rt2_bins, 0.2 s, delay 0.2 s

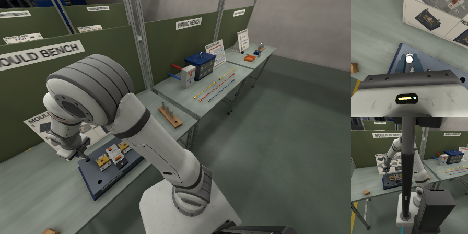R 472 412 151, 27 28 -92, 74 -68 1, 19. Base. Head -29 47. Camera -6 112 714, 60 -33 -73, -48 -88 0

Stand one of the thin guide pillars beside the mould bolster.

0 128 128 128 128 128 128 255 128 128 128 128 128
